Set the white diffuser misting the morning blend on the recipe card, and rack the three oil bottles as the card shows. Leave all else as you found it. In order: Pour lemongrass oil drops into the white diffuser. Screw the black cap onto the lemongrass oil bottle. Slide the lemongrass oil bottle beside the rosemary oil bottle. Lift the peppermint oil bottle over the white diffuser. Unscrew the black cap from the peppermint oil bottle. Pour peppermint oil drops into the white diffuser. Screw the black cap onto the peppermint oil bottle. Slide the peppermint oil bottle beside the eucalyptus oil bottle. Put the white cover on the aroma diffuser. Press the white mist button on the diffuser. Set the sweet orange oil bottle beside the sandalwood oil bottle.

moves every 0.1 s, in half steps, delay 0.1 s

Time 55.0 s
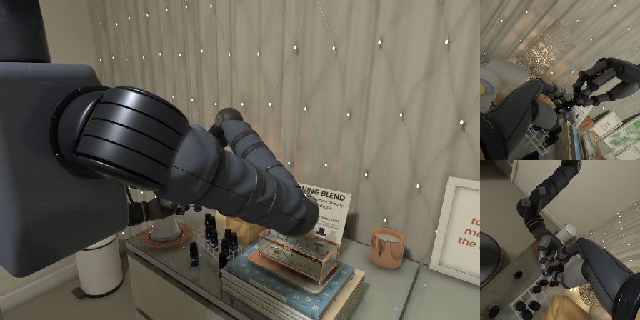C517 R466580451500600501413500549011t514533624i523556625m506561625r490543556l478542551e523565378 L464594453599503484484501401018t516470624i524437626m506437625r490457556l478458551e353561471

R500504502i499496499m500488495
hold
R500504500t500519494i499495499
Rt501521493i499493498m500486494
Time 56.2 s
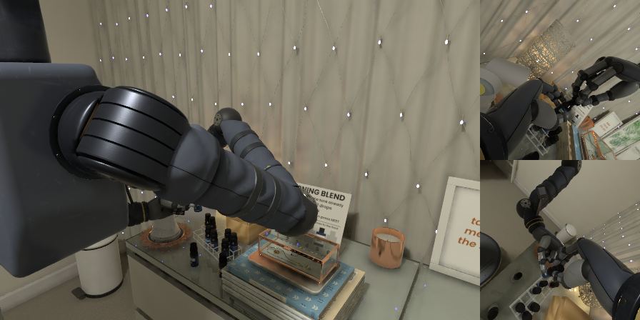C517 R465581451500600501413500549011t514533624i524556625m506561625r490543556l478542551e522565379 L464594453599503484484501401018t516470624i524437626m506437625r490457556l478458551e353561471

R500498502
R500502502i499496499
R500504500
R500504498
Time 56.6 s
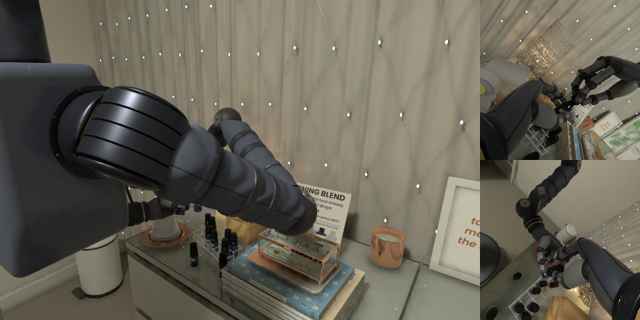C517 R465581452500600501413500549011t514533624i523557625m505561625r490543556l478542551e522565379 L464594453599503484484501401018t516470624i524437626m506437625r490457556l478458551e353561471

R500504498
R500504500
R500504502
R500504502
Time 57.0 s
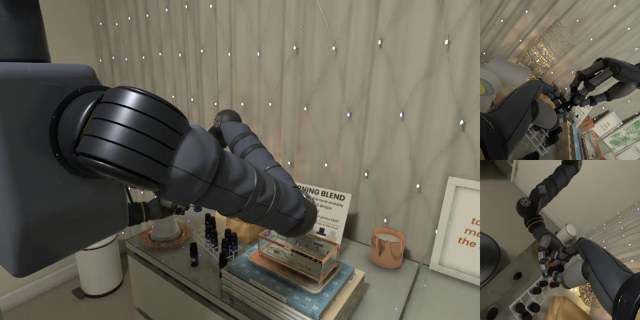C517 R465582451500600501413500549011t514533624i523557625m505561625r490543556l478542551e522565379 L464594453599503484484501401018t516470624i524437626m506437625r490457556l478458551e353561471

R500504500
R500506500
hold
R500504500
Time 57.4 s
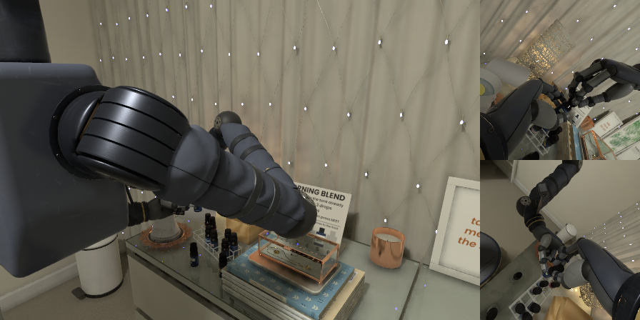C517 R465583452500600501413500549011t515533624i523557625m505561625r490543556l478542551e522566378 L464594453599503484484501401018t516470624i524437626m506437625r490457556l478458551e353561471

R500506500
Rt500518494i499494498
R500504500t500520492i499493497m500486493
R500506500498500500500t501523491i499492497m500484492
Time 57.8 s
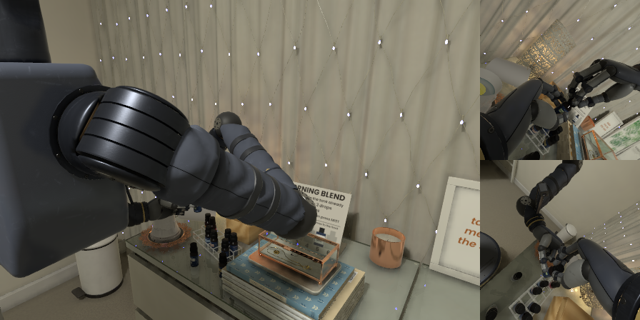C517 R465583452500600501413500549011t515533624i523556625m505561625r490543556l478542551e522566378 L464594453599503484484501401018t516470624i524437626m506437625r490457556l478458551e353561471

Rt501524491
R500506498
hold
hold
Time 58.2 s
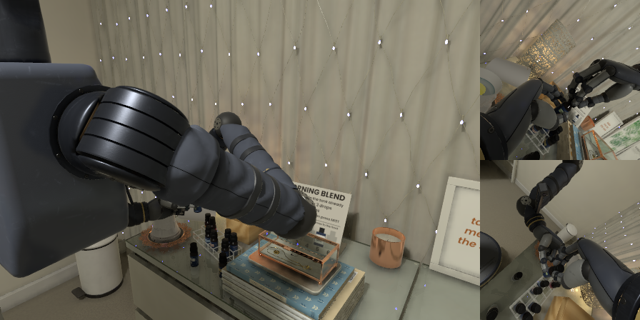C517 R465583451500600500413500549011t515533624i524556625m506561625r490543556l478542551e522566378 L464594453599503484484500401018t515470624i524437626m506437625r490457556l478458551e353561471

R500500500 L500500500
hold
hold
hold
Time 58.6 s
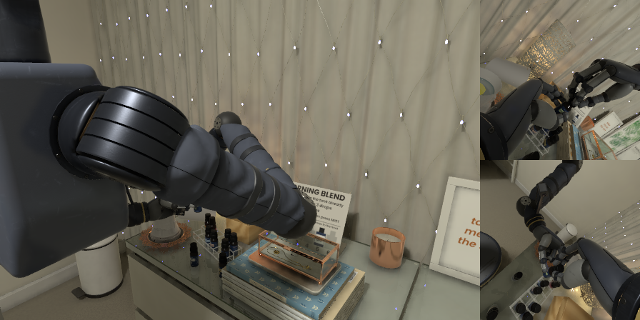C517 R465583452500600500413500549010t515533624i524556625m506561625r490543556l478542551e522566378 L464594453599503484484501401018t515470624i524437626m506437625r490457556l478458551e353561471

hold
R500500500500506500500
R498502500500542500500
R498502500500580500500t500520493i498496499m499486494
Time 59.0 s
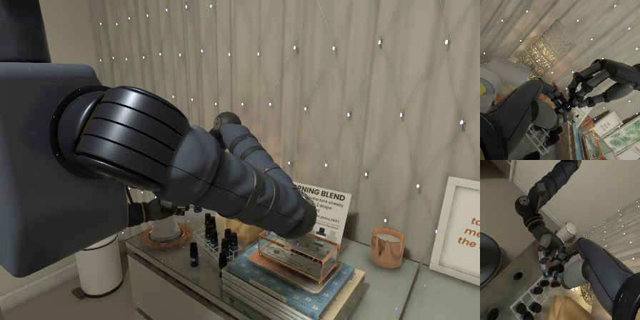C517 R465583452500600500416500554010t514533624i524555625m506561625r490543556l478542551e522566378 L464595453599503484484501401018t516470624i524437626m506437625r490457556l478458551e353561471

R498502500500598500500t500517494i499498499m500488494
R498502500502602500500t501519493i499496498m500487494e472534495
R498502502502602500500t501521492i499494498m500485493
R497502504500602500500t502522492
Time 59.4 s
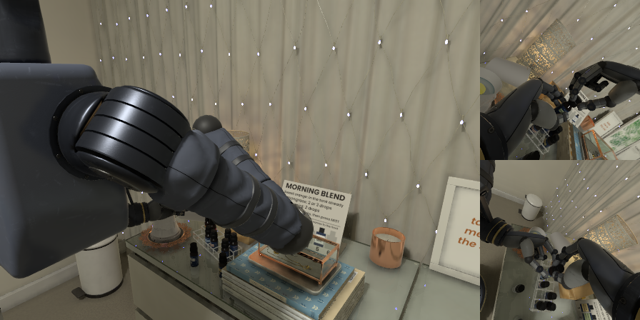C517 R465583452500600500474500596011t513533624i524556624m507562625r490543556l478542551e520572375 L464595452599503483483501401018t515470624i524437626m506437625r490457556l478458551e353561471

R497502504498602500500e470486552
R500502502498598498500t503522492e492448566
R502502500500584498500t504522492i498496498e493442564
R500502500500570498500e495436560
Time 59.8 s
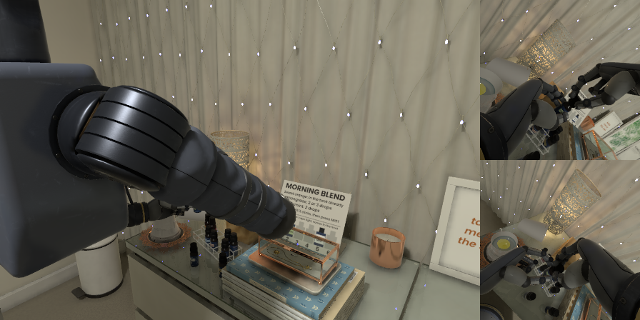C517 R465583453500600501545499589010t513533624i524555625m508562625r490543556l478542551e513570384 L464595453599503484483501401018t515470624i524437626m506437625r490457556l478458551e353561471

R498500500498562500500e512392569
R500500502498566502500t504518494i499497499m498486494e513350575
R504500501498576502500t504517495e489348571
R504500501498584500500t504519494i499496499e465374561
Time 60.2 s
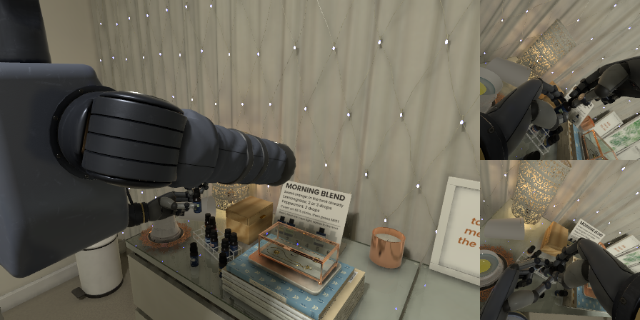C517 R465584453500600501583499556011t513533624i523556625m507562625r490543556l478542551e515547399 L464595453599503484484501401018t515470624i524437626m506437625r490457556l478458551e353561471

R502500500500592500500t503521492i499494498m499485493e448398552
R502500500500586502500t502515496i499496499m500490496e453426536
R500500500500550502500t500503499i500499499m500498499
Rt500499500i500501500m500501500
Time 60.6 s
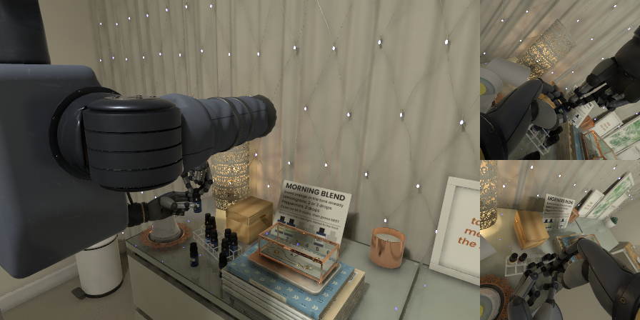C517 R466584453501600501600499497011t514532624i523556625m507561625r490543556l478542551e506524410 L464595453599502484484501401018t515470624i524437626m506437625r490457556l478458551e353561471

Rt500498500i500503500m500502500
Rt500497500i500504500m500503500
R498502498500500500500t500495500i500508500m500505500r500500501l500500501
Rt501491500i500515500m500511500r500498504l501498503
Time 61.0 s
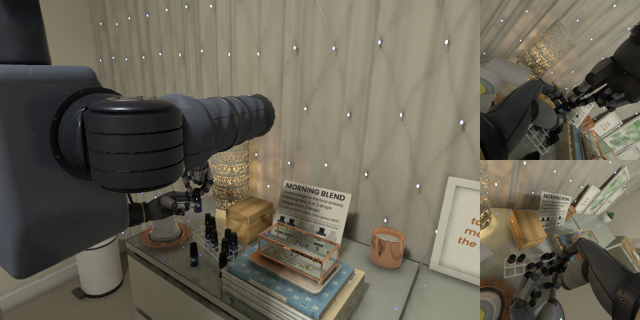C517 R466584453500600500600500495018t514530624i523560625m506565625r490543556l478542551e505524410 L464594453599503484483501401018t515470624i524437626m506437625r490457556l478458551e353561471

R500500500i500516500m500509500r500499504l501498505
Ri500508500m500504500r500498506l500499503
Ri500501500l500500502
R500500500500488500500r500500504l500500502
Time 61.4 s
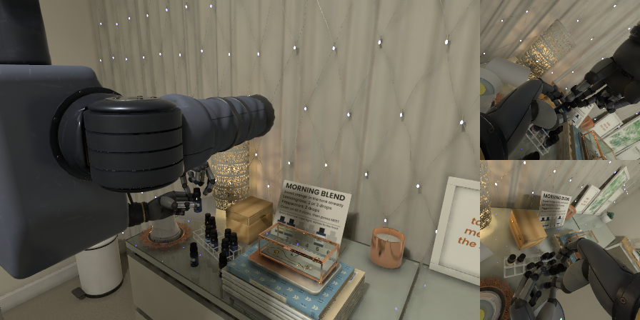C517 R465584453500600500600500495037t515522624i523575625m506574625r490541561l478540555e505524410 L464594453599503484484501401018t515470624i524437626m506437625r490457556l478458551e353561471

R500500500500448500500m500499500r500500502e523460488
R500500498500412500500r500500502l500500502e539434477
R501502494500398500500r500500502l500500502
R501504494500398500500r500500502
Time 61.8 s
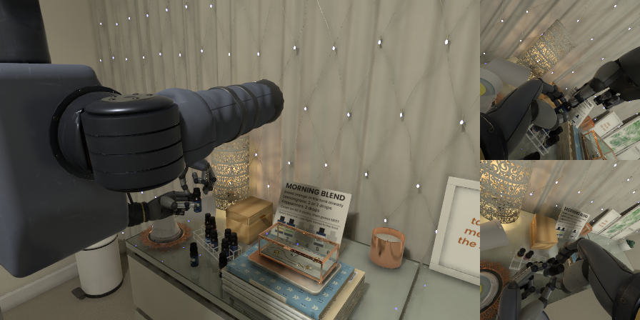C517 R465584453500600500592499540036t515521624i523573625m506572625r490540565l478540558e509516408 L464594453599503484484501401018t515470624i524437626m506437625r490457556l478458551e353561471

R503504496500398500500
R500504498500396500500
R500502500500396502500l501499501e565482433
R500500498500398502500
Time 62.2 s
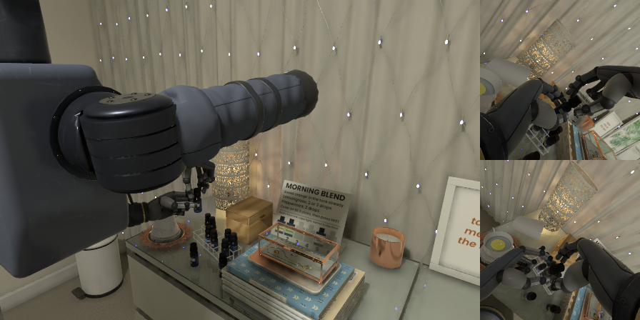C517 R465585452501600500537500593036t515521624i523573625m506572625r490540566l478540559e524512396 L464595453599503484484501401018t515470624i524437626m506437625r490457556l478458551e353561471

R500498498500402502500
R500498500500408502500e528468456
R502498502502426502500
R502498502502444502500
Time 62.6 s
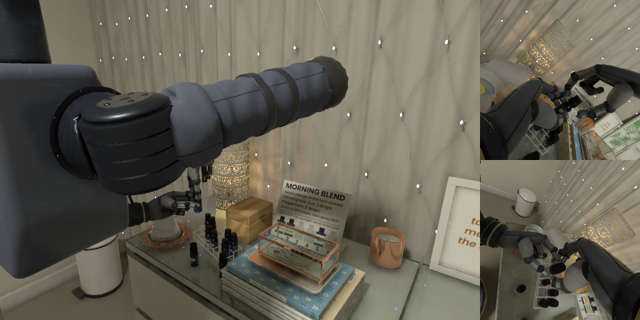C517 R465585452501600500466500594036t515521624i523573625m506572625r490540566l479539560e533506384 L464594453599503484484501401018t515470624i524437626m506437625r490457556l478458551e353561471

R502500502500452500500
R502498502500452500500
R502498502500452500500e509524497
R500500502500450500500e524570490
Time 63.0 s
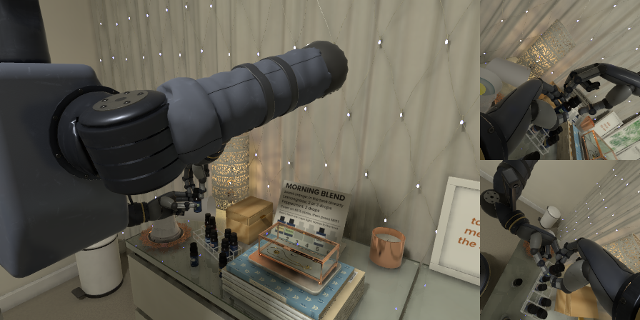C517 R466585452501600500434500575036t515521624i523573625m506572625r490540566l479539560e532500383 L464594453599503484484501401018t515470624i524437626m506437625r490457556l478458551e353561471

R500502500500448500500e522594492
R500500498500446502500e513598496
R502500498500434500500e496590509
R500502500500414498500
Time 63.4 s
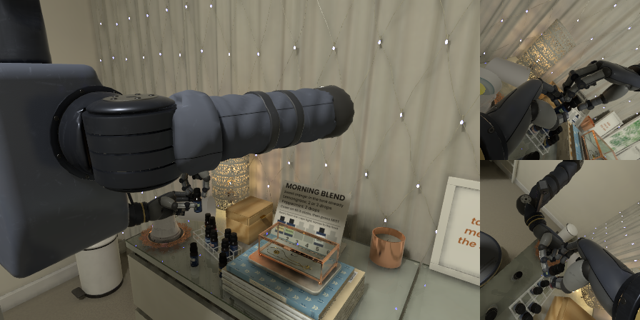C517 R466585452500600500410500543036t515521624i523573625m506572625r490540566l479539560e536518382 L464594453599503484484501401018t515470624i524437626m506437625r490457556l478458551e353561471

R498502500500402500500
R498498502500398500500
R500500502500396500500e432502573
R500500502500396498500t500501500i500501500m500499500
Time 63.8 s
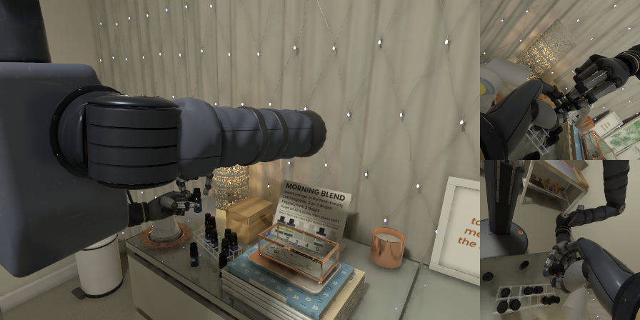C517 R466585452499600501404499472036t515521624i523573625m506572625r490540566l479539560e528530392 L464595453599503484484501401018t515470624i524437626m506437625r490457556l478458551e353561471

R500500500501396496500t500505500i500497500m500495500
R500502500501396496500e420490561
R502502502500422498500t500505500m500495500
R502500502500464498500t500504500i500497500m500495500
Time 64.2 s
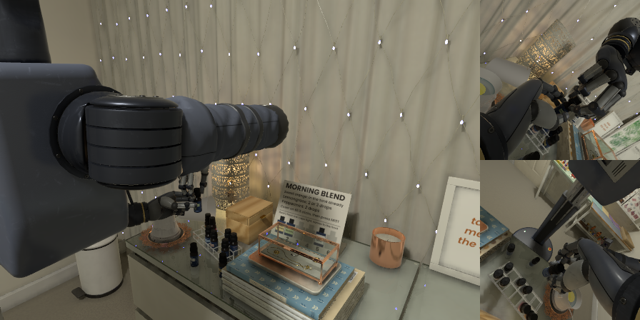C517 R465585452499600500450499413029t515525624i523570625m506568625r490540566l479539560e512529406 L464595453599503484484501401018t515470624i524437626m506437625r490457556l478458551e353561471

R502500498501492496500t500504500i500497500m500495500
R502500498t500504500i500497501m500495500
Rt500504500i500497501m500495500
Rt500499500i500496500m500495500
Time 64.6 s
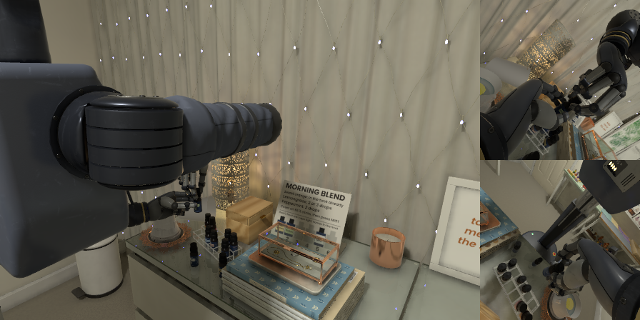C517 R466585452500600500458500409021t515529625i523567625m506562625r490540566l479539560e508528408 L464595453599503484484501401018t515470624i524437626m506437625r490457556l478458551e353561471

Ri500494500m500500499
Ri500494500
Ri500495500m500501500
Ri500494500
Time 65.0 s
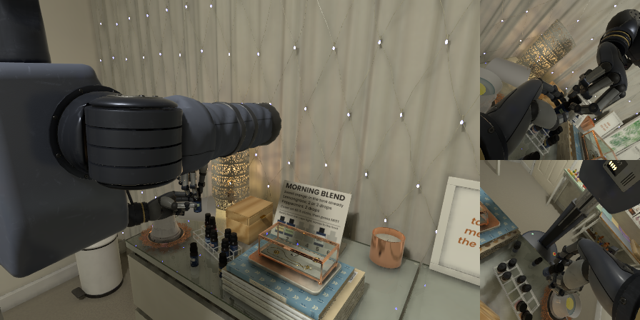C517 R466585452500600500457500409019t515528625i524561626m507562625r490540566l479539560e508528408 L464595453599503484484501401018t515470624i524437626m506437625r490457556l478458551e353561471

Rt500506499i500497499m500499500
Rt501510498i499495498m500496498r500500497l500500498
Rt501512497i499495497
Rt501511497i499493497m499495498l501500497
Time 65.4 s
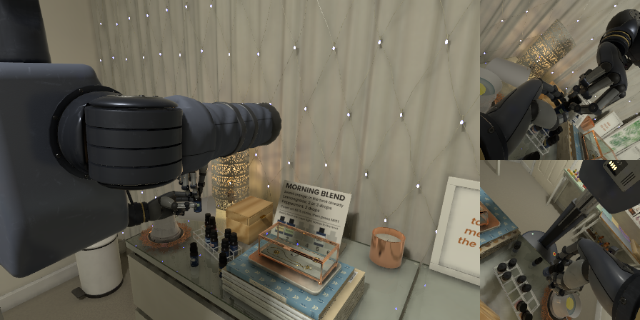C517 R466585452500600500457500410016t515529624i524560626m507561625r490540565l479539559e508528408 L464594453599503484484501401018t516470624i524437626m506437625r490457556l478458551e353561471

Rt501513496i499492497m499495498r500500497l501501497
Rt501514496i498491497m499494498
Rt501515495i498490497m500494497r500500497l500500498
Rt501515496r500500497l500500498
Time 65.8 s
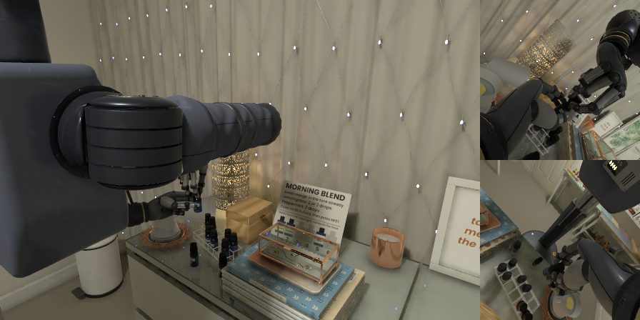C517 R466585452500600500457500410014t515531624i524560625m506560625r491540562l479540555e508528408 L464594453599503484484501401018t516470624i524437626m506437625r490457556l478458551e353561471

R500500500500524500500m500494498l500500498
R500500500500564500500r499500497l500501498e544506471
R502500500500590500500
R502500498500596502500t504516495m500493497r500501498l500501498e571508444
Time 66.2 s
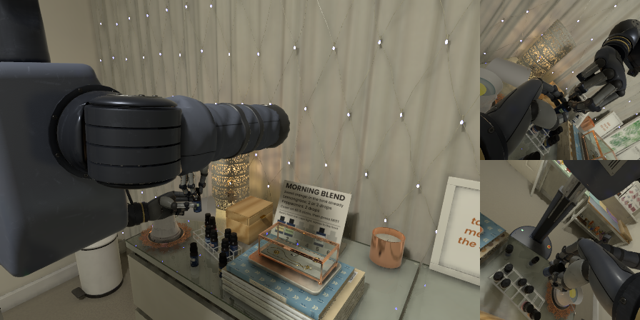C517 R466585452501600500432501427014t513531624i524559625m506560625r490540558l479540553e513529405 L463595453599503484484501401018t516470624i524437626m506437625r490457556l478458551e353561471

R502500498502596502500t504518494i498489496m500492496 Lt504475491i498514495m499511496
R500500500502596500500t505521493i497488496m500491496l500501499e569496431
R500500500502598500500t505522493m499490496r499501499
R502500500500598500500e554472437
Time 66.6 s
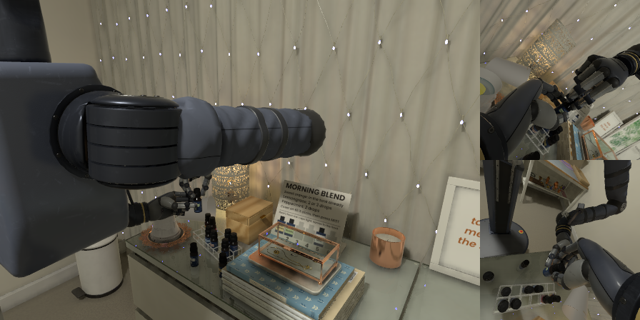C517 R466586452501600500400501491013t514531624i524559625m507560625r491541557l478541551e527529392 L464595453599503484483501401018t516470624i524437626m506437626r490457556l478458551e353561471

R502500500502590502500i498487495r499501499
R500500500502578502500e526446468
R500500500502570500500
R500500500502564500500t504520493i497488495m500492496r500501499
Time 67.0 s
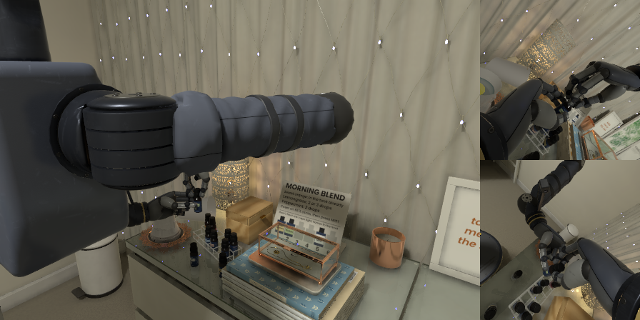C517 R466585452500600500415500553013t514531624i525559625m506560625r490542556l478542551e536521382 L464594453599503484484501401018t516470624i524437626m505437626r490457556l478458551e353560471

R500502498500558500500t504516495i497490496m500494497e491438503
R500500498500556500500t504515495i497491497
R500500498500558500500
R500500500500566500500
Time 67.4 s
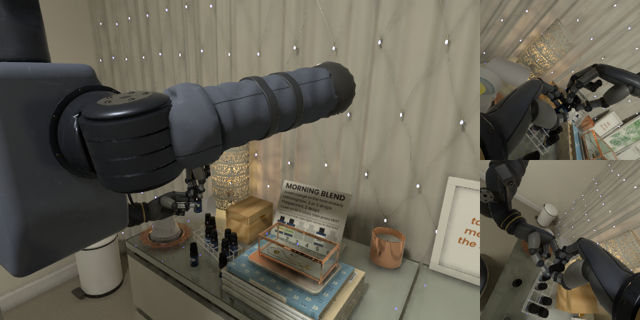C517 R466586452501600500446500584013t514531624i524560626m506560625r490543556l478542551e535509382 L464595453599503483483501401018t516470624i524437626m505437626r490457556l478458551e353561471

R502500500500574500500t503516495i498489496m500493497
R502502500500582500500t503519494i498487496m500492497
R500502502500590500500t504521493i498486495m500491496e467524547
R498500502500596500500
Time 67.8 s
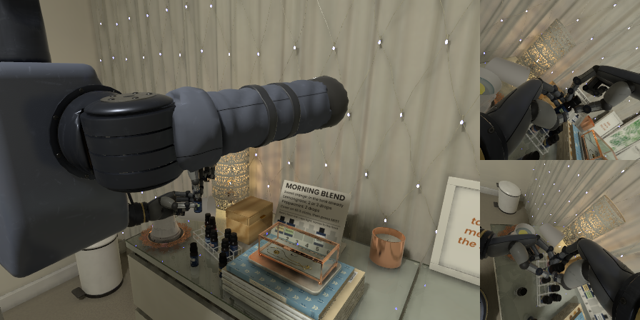C517 R466586452500600500500500600013t514532624i524559626m506560625r490543556l478542551e534515385 L464595453599503483483501401018t516470624i524437626m505437626r490457556l478458551e353561471

R498500500500598500500i497487495e443516565
R500502498500596498500
R500502498500596498500
R500502498498598500500e433522555
